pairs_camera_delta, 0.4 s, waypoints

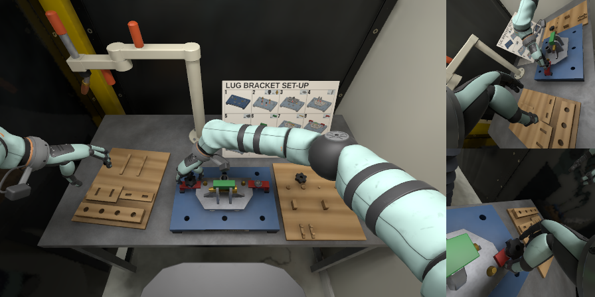R -107 102 671, -1 62 78, -96 22 -19, 35, tips 12 7 104, 13 72 105, 5 37 63. L -316 59 499, 1 63 78, -64 60 -48, 60, tips 13 -3 104, 20 -75 105, 5 -76 105. Base. Head 0 50. Camera 690, 0 -62 -78

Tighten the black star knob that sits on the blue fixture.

R: position x=+0 y=-1 z=+1 rotation rx=+0.1 ry=+0.2 rz=+0.1 grip=-10 thumb thumb_x=+0 thumb_y=+7 thumb_z=+0 index index_x=+0 index_y=-8 index_z=+0 middle middle_x=+0 middle_y=+0 middle_z=+0 | L: position x=+0 y=+0 z=+0 rotation rx=+0.3 ry=+0.2 rz=+0.2 grip=+1 thumb thumb_x=+0 thumb_y=+0 thumb_z=+0 index index_x=+0 index_y=+0 index_z=+0 middle middle_x=+0 middle_y=+1 middle_z=+0 | base forward=+0 left=+0 turn_left=+0.0
